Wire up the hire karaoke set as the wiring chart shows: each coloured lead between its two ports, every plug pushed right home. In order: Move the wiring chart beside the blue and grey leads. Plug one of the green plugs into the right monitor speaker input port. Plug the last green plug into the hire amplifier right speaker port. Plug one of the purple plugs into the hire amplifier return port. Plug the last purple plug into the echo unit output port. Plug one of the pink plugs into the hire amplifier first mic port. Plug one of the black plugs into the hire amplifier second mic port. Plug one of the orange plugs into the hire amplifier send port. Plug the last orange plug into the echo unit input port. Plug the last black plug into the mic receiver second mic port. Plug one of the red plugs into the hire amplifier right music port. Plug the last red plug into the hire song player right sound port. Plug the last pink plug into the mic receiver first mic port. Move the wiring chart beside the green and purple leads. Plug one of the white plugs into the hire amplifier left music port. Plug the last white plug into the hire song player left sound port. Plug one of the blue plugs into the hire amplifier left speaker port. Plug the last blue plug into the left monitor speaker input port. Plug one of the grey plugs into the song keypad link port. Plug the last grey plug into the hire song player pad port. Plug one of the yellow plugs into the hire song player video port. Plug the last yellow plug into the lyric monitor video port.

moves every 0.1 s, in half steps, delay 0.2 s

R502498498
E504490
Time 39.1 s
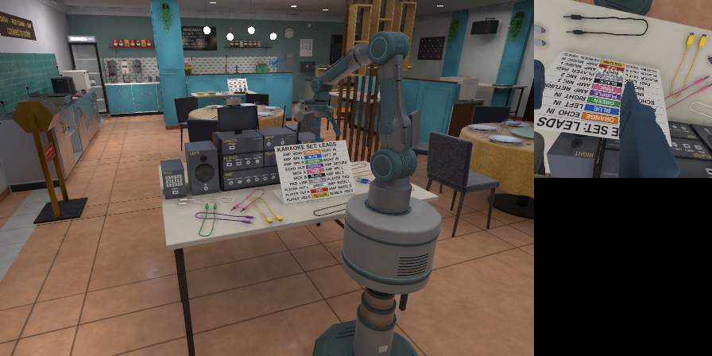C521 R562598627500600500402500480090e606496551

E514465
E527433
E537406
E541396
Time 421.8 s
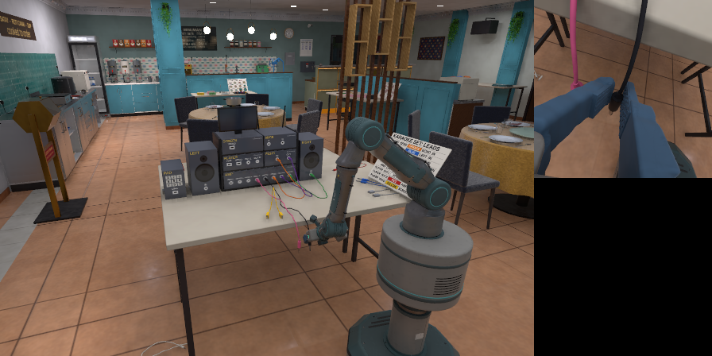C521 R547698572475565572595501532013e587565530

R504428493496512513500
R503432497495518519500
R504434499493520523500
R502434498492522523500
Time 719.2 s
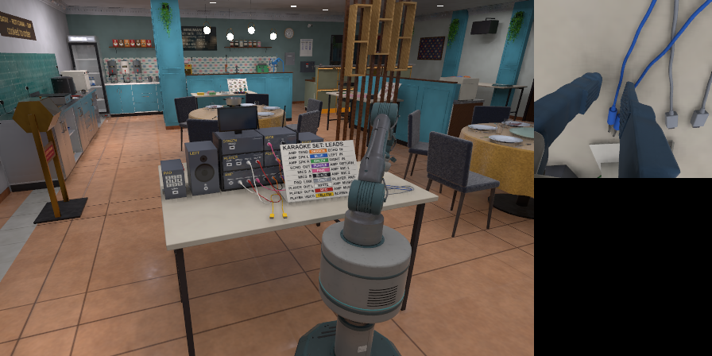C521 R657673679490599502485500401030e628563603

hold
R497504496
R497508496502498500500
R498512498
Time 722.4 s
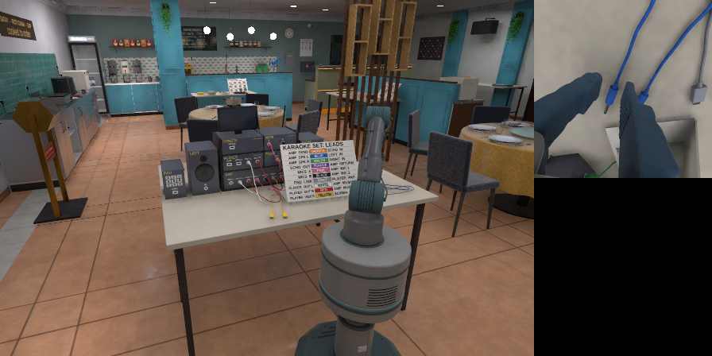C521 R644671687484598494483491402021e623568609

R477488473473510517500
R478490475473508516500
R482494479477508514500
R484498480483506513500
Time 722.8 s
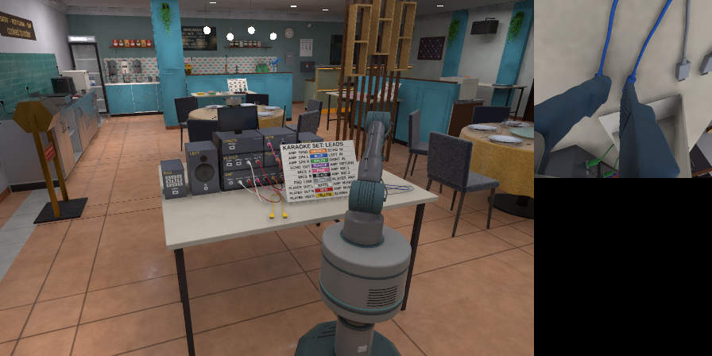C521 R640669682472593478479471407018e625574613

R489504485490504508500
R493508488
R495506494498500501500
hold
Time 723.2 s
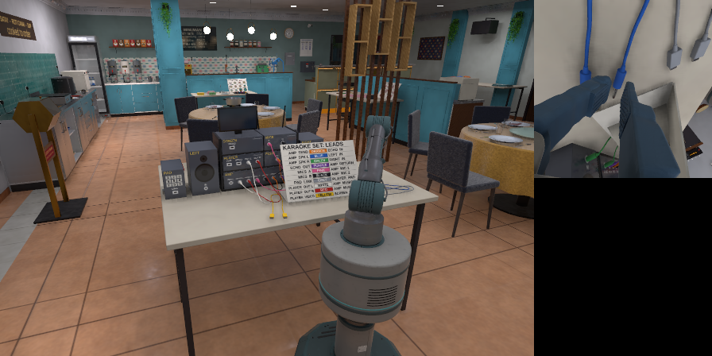C521 R637670679464588469478460411018e627579615

hold
hold
R498506492
R499516489
R502522486
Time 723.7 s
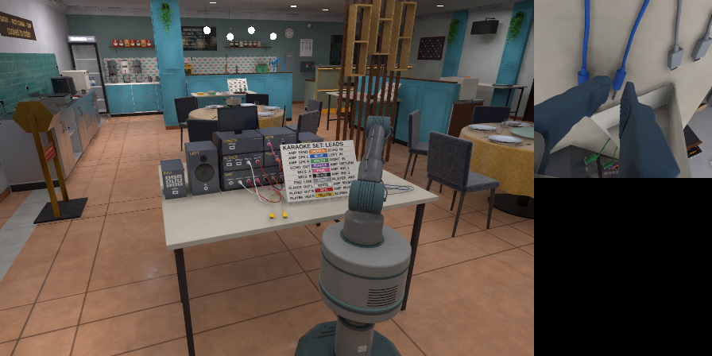C521 R637671678464588469478459411018e627580616

R502522486500502500496
R499514487
R497506495
R499504498
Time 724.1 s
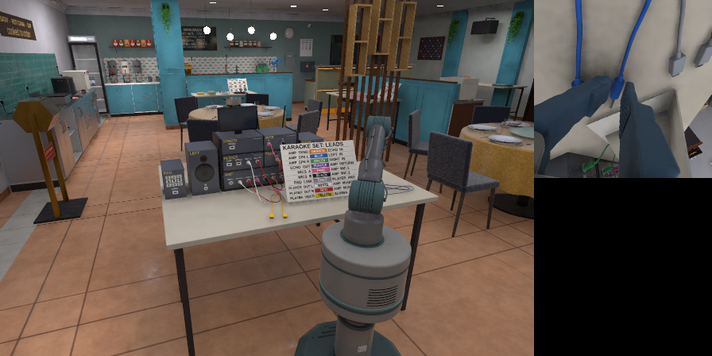C521 R637675676463588469478459411018e628580615

R500506500
R499504498
hold
hold
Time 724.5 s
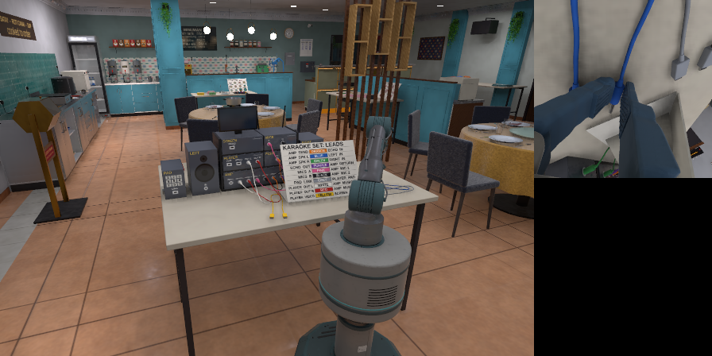C521 R637677676463588469477459411013e628580616

R499504498500500500487
hold
R498502496
hold
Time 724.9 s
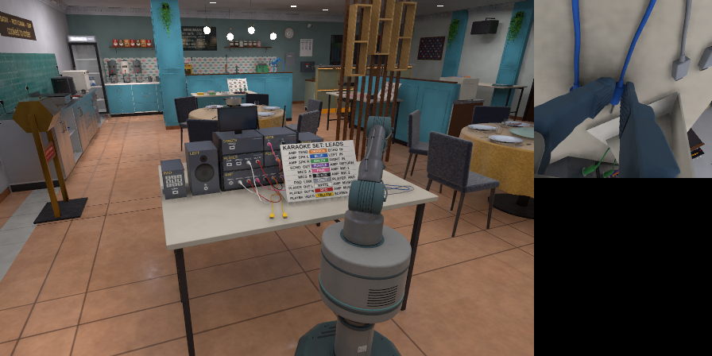C521 R637677676464588469477460411012e628580616

hold
hold
hold
hold
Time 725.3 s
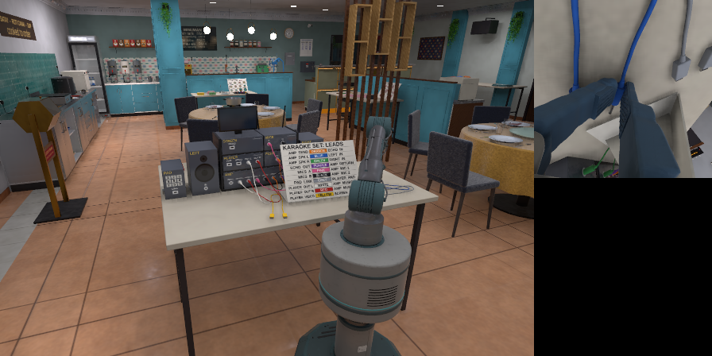C521 R637677676463588469478459411010e628580616

R501496497
R503490496
R505482497
R507476497
R510472498
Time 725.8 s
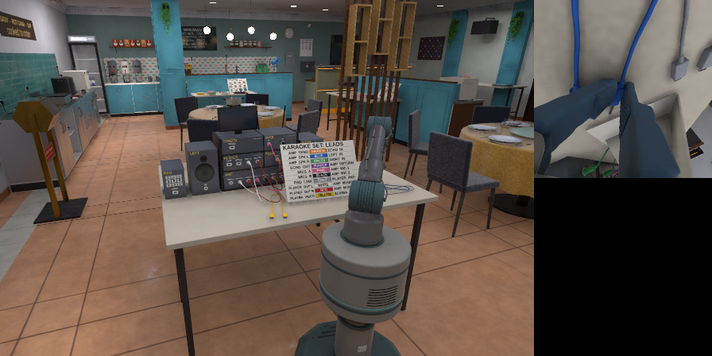C521 R638676676463588469477459411010e628580616

R510474498
R505482497
hold
hold
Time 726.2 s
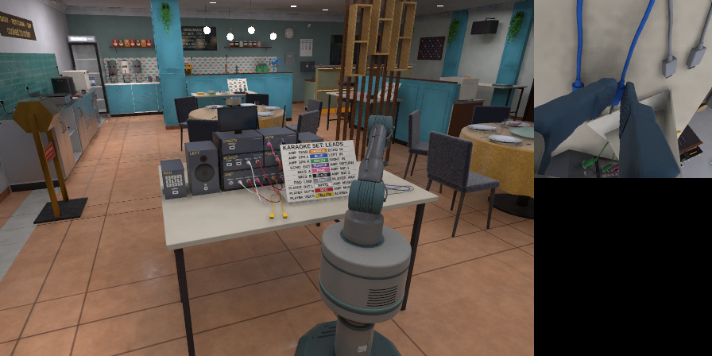C521 R640672676463588469477460411010e629579614

hold
R501486497503498496500
R506472495506498495500
R511458490509498491500
R517450488513500490500
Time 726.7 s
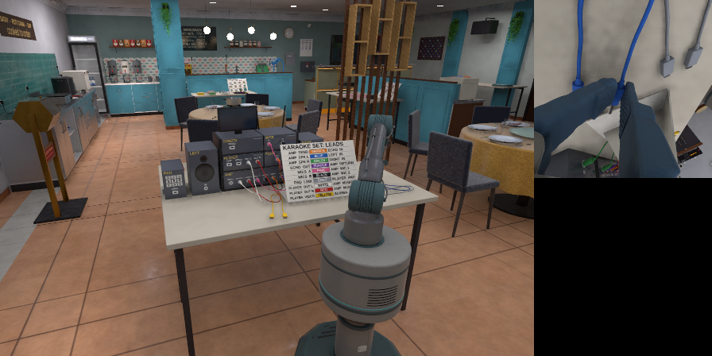C521 R640670676465589470478461411010e629578614

R518446490513500490500
R518444492513498490500
R519444492513498488500
R519444493513498489500
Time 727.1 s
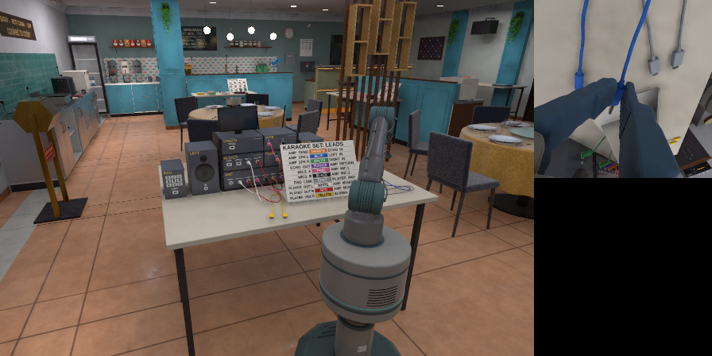C521 R644660674471593478476470408010e627568607

R521446492511498489500
R522450490509498490500
R527452487509500490500
R532454483510500491500
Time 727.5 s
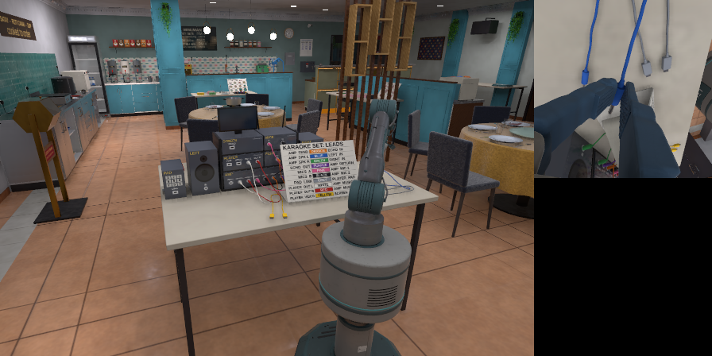C521 R649649673478597486475480405010e625559600

R536456480510500491500
R535456485510498491500
R533452486510498491500
R533452486510500491500
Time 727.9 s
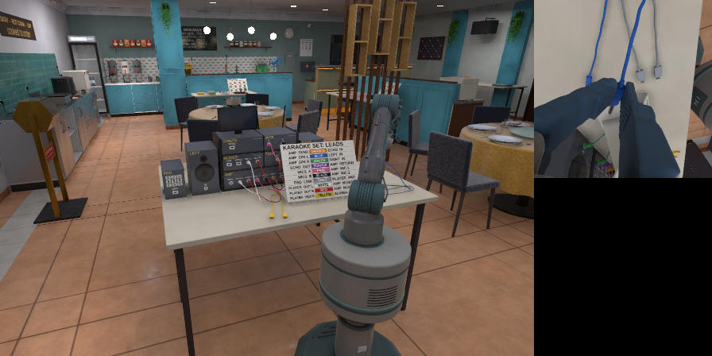C521 R656640670485599493474489404010e624553593

R533454484510500491500
R533458485510500491500
R531462483508500492500
R526464483506500492500
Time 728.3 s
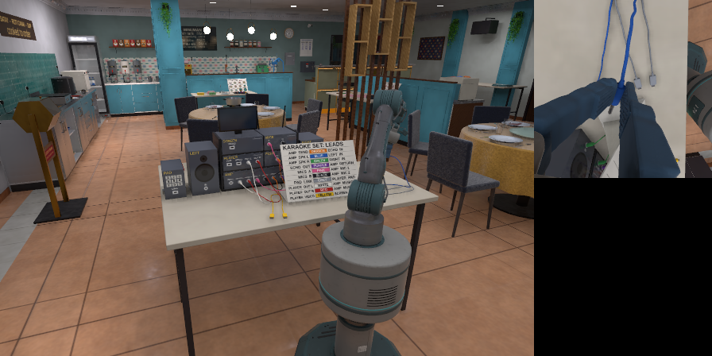C521 R663631667491600500475497403010e624548586

R519472485505500495500
R512478489503500495500
hold
R500494498
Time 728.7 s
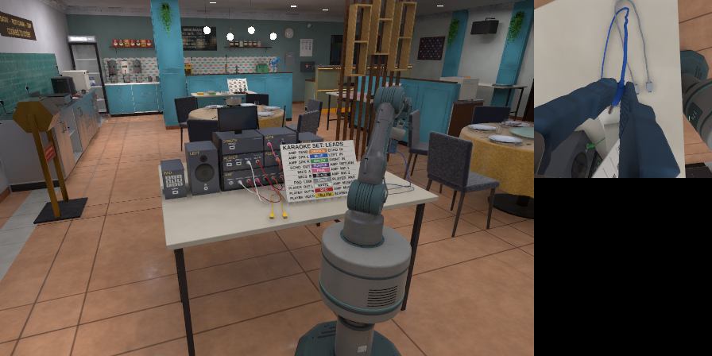C521 R668625664495600504475503403010e623545581

hold
R498496499502500500500
hold
hold
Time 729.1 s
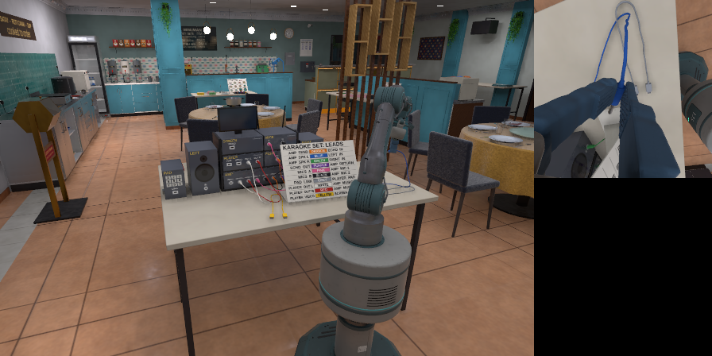C521 R669624664496600504475503403010e623544581

R499498496
hold
hold
R499490488
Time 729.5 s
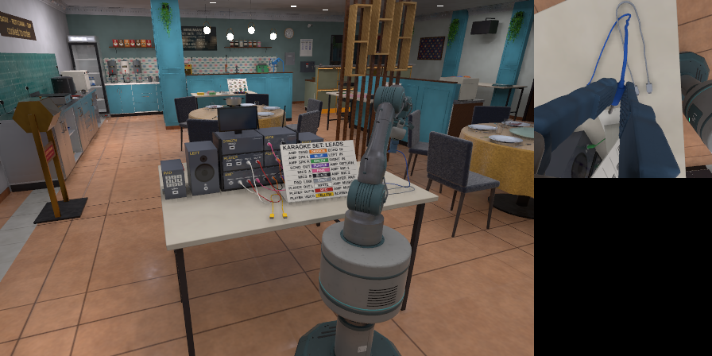C521 R669624664496600505475504403010e623544580

R499484478
R497476464
R496472458
R497470453
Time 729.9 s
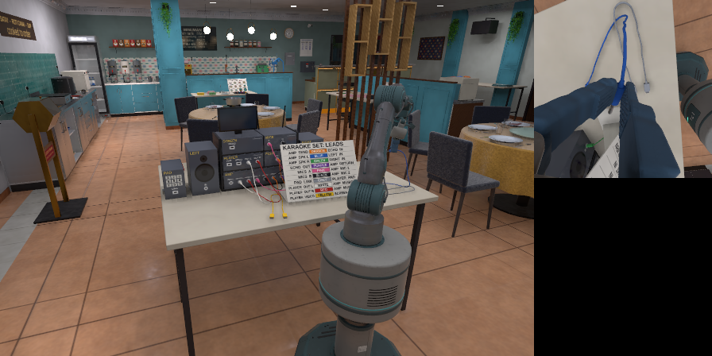C521 R669622661497600505475504403010e622543578

R497472453499500502500
R498476457
R497478464
R497482470
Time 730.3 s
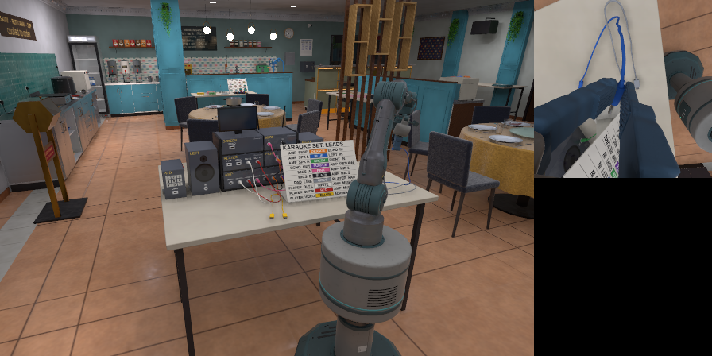C521 R668617652496600505475504403010e619539571

R497486478
R497492488
R499494494
hold
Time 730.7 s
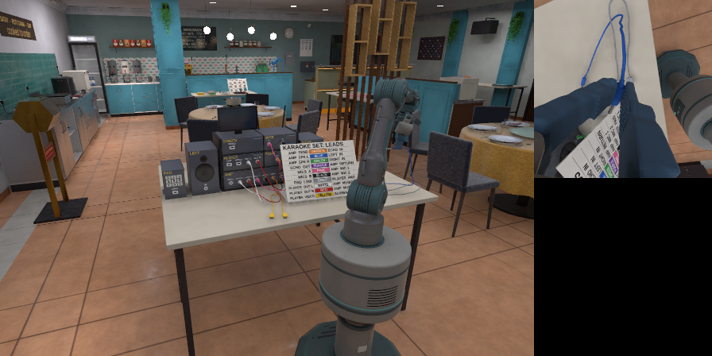C521 R668614647495600505475504403010e617536567

hold
hold
R498496499
R498488499e500492502
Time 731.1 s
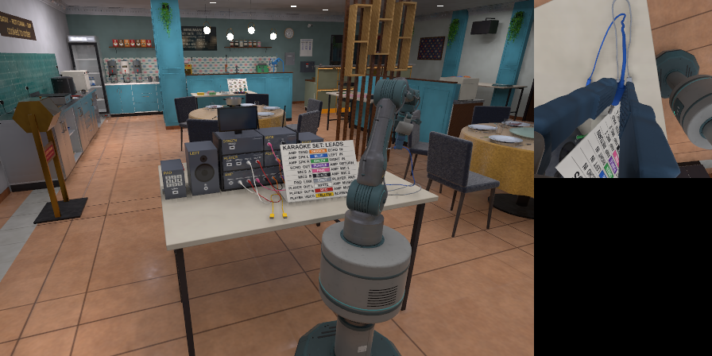C521 R668614647495600505475503403010e617536566

R498476499e500480502
R499464496e500466502
R499456496e500460502
R500446498e500458502
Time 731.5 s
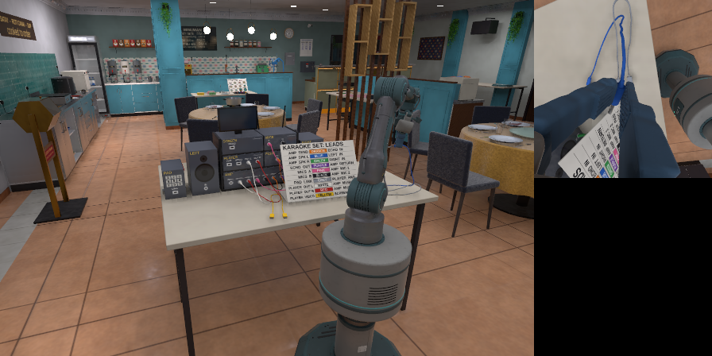C521 R668611647495600505475503403010e617534566

R498442499e500458502
R498448499e500458502
R497454497e500458502
R499456496e500458502
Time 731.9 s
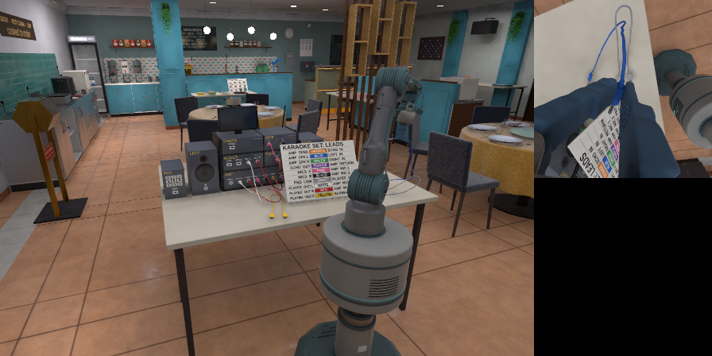C521 R668600647496600505475504403010e617525566

R499454496e500458502
R498456499e501458504
R498454499e501458504
R498454499e500458502
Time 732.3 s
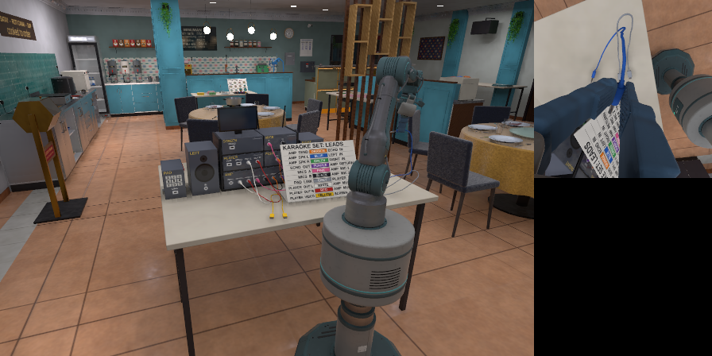C521 R668591647495600505475503403010e617516566

R499454496e500458502
R499456496e500458502
R499456496e500458502
R498454499e500458502
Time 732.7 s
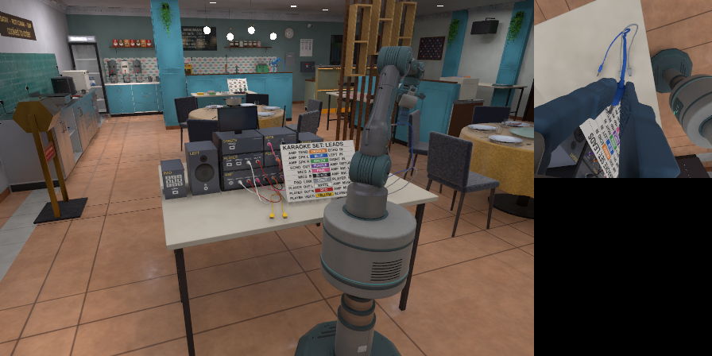C521 R668582647495600505475503403010e617507566

R498452499e500458502
R497454497e501458504
R497464497e503458503
R499476496e503466503
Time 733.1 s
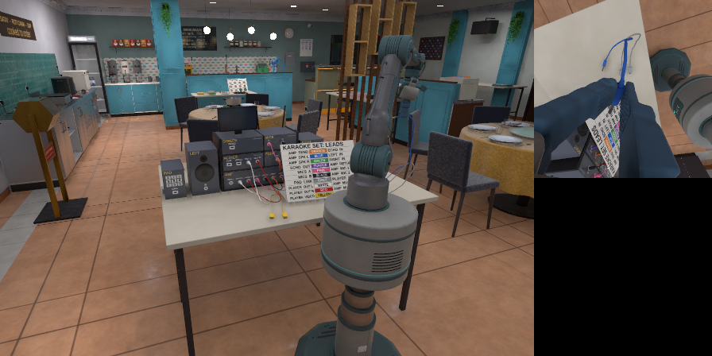C521 R668573647496600505475504403010e617498566

R500486498
hold
R497496497
hold
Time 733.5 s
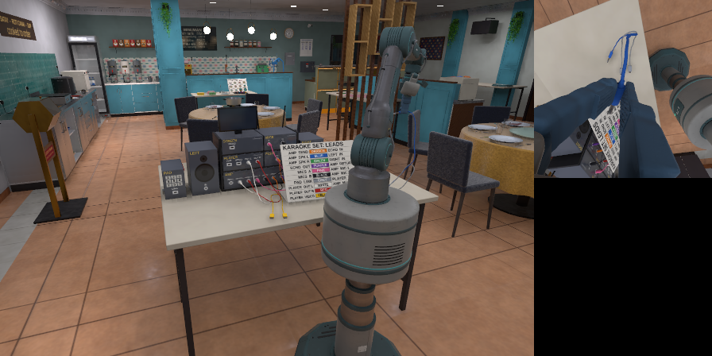C521 R668569647495600505475503403010e617491566

hold
hold
hold
hold
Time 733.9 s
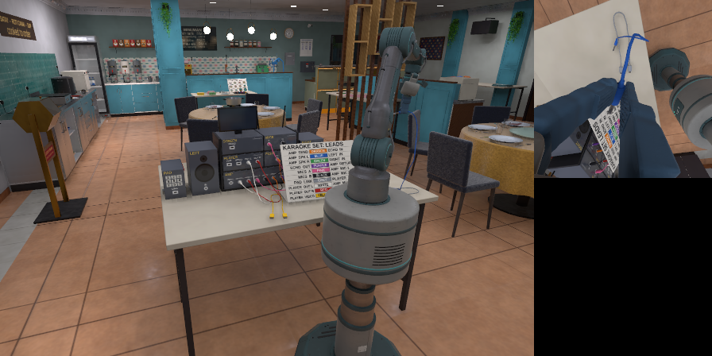C521 R668569647495600505475503403010e617491566

hold
hold
hold
hold
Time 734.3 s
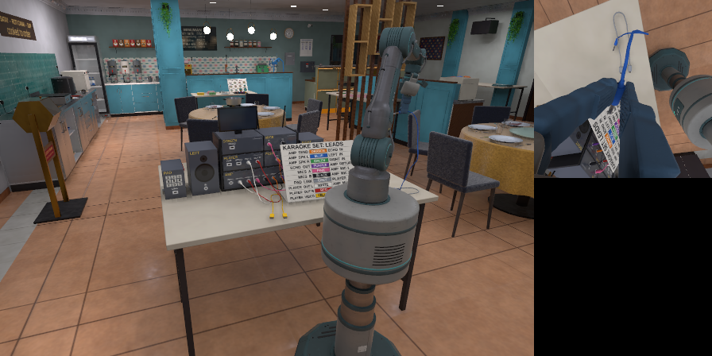C521 R668569647495600505475503403010e617491566

hold
hold
hold
hold
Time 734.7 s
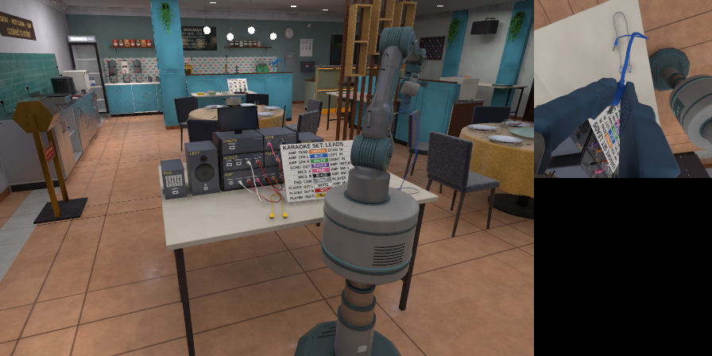C521 R668569647495600505475503403010e617491566

hold
R499492494
R500486490
R500478485
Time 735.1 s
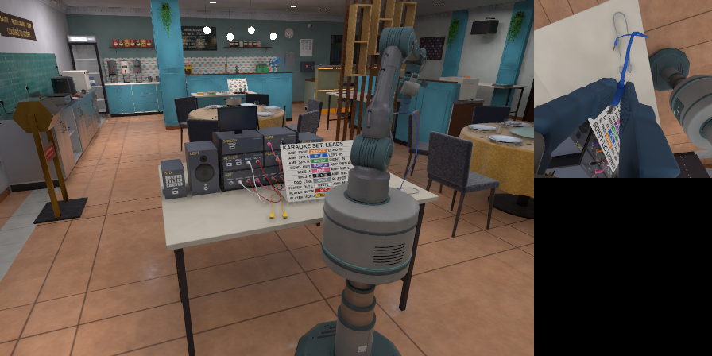C521 R668569647495600505475503403010e617491566

R502474483
R504474483
R506474482
R504474483
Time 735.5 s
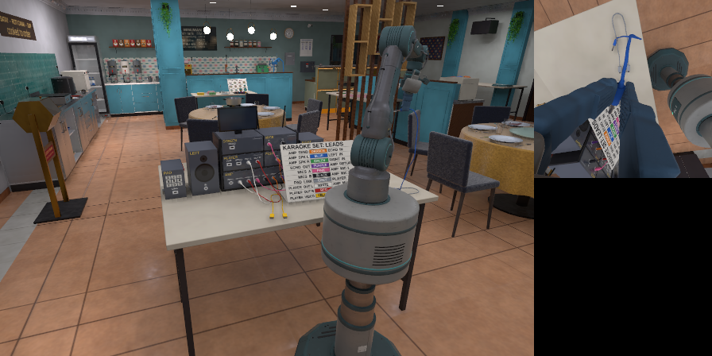C521 R669565644495600505475504403010e617490564

R500474484
R500476484
R502480485
R501484489
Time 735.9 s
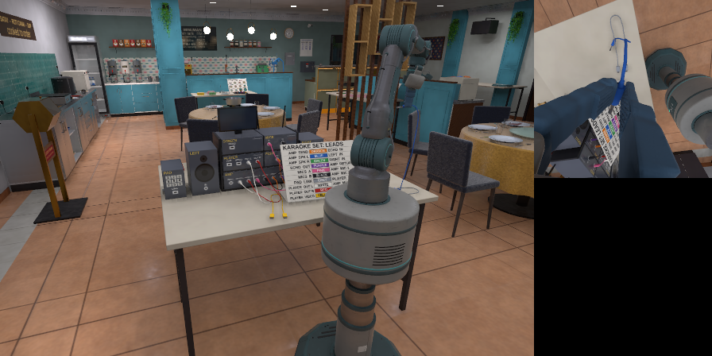C521 R670560641495600505475504403010e616490562

R500488492
hold
hold
R499496496
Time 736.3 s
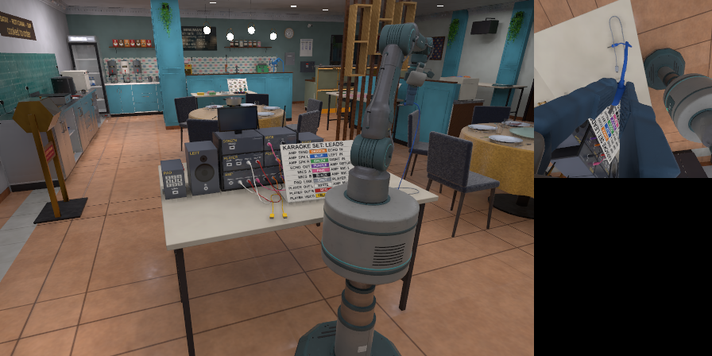C521 R670558640495600505475503403010e616489561

hold
hold
hold
hold
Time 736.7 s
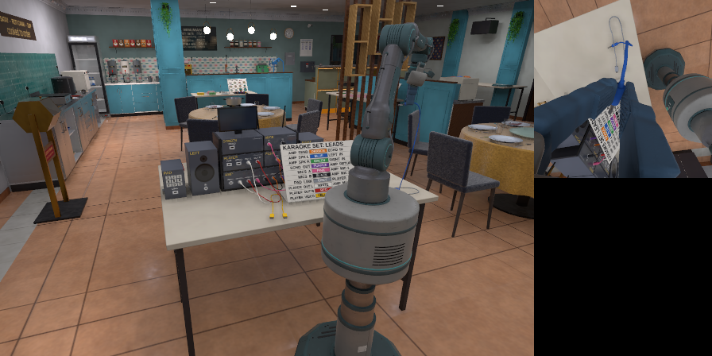C521 R671558640495600505475503403010e616489561

hold
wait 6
R497494497
R497484497e500488502
R498472499e500474502
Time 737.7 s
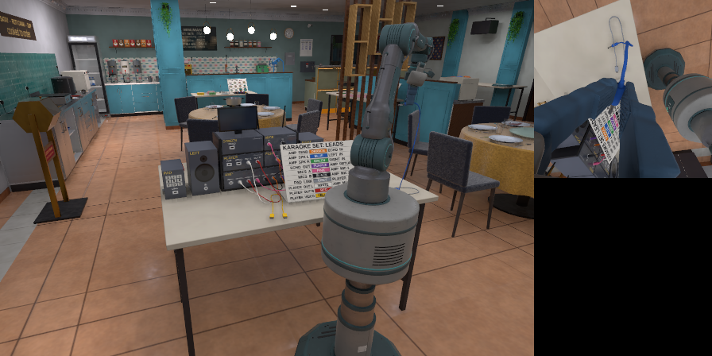C521 R670558640495600505475503403010e616489561

R500460498e503462503
R499452496e502458501
R499442496e500456502
R497442497e500456502
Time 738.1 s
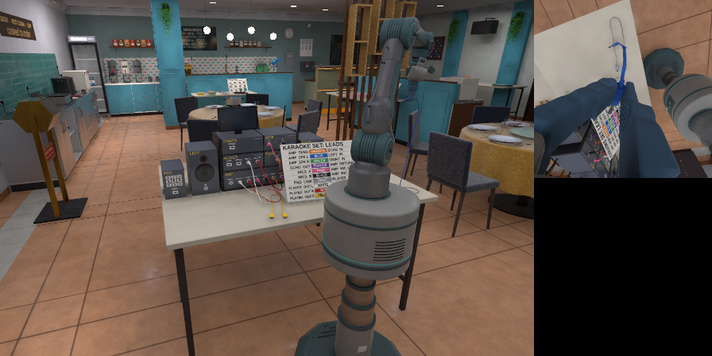C521 R671552640495600505475503403010e616484561

R497450497e500458502
R497454497e500460502
R497458497e501460504
R497456497e501458504
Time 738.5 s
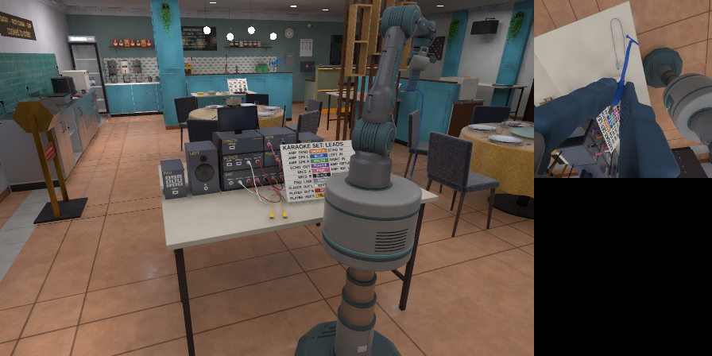C521 R670541640496600505475504403010e616475561

R497456497e503458503
R499454496e503458503
R499452496e503458503
R498454499e501458504
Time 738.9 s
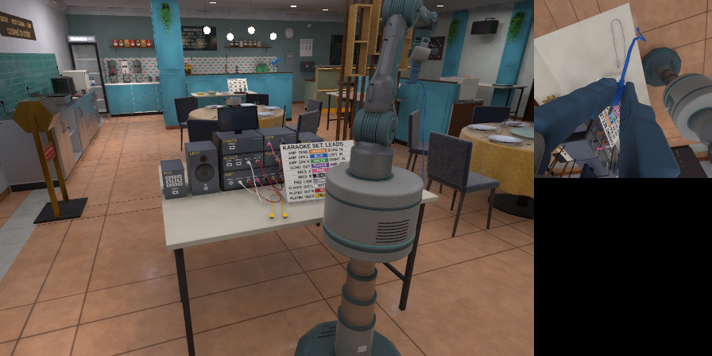C521 R670532640495600505475503403010e616466561

R497456497e500458502
R497456497e500458502
R499454496e500458502
R497458497e503458503
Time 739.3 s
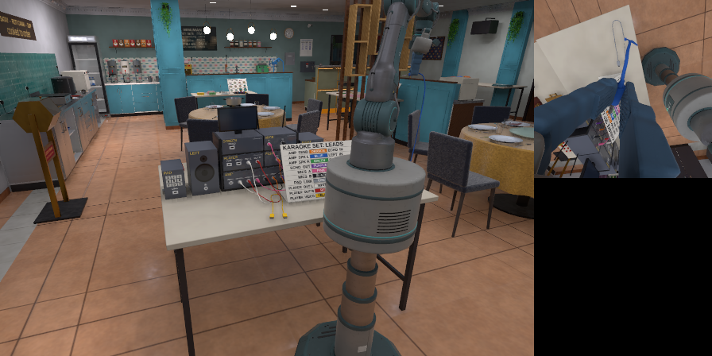C521 R670523640495600505475503403010e616457561

R497468497e503458503
R497480497
hold
hold
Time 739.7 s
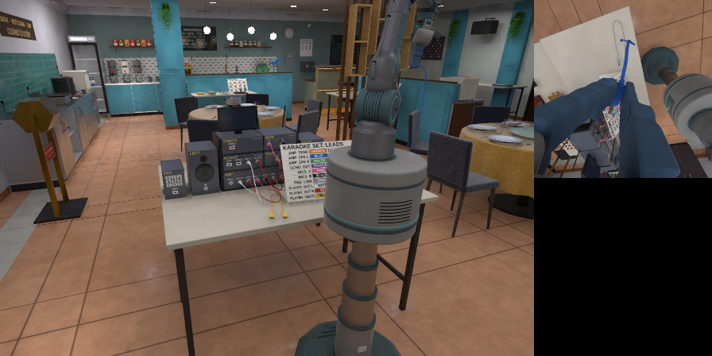C521 R670516640495600505475503403010e616448561

hold
hold
hold
hold
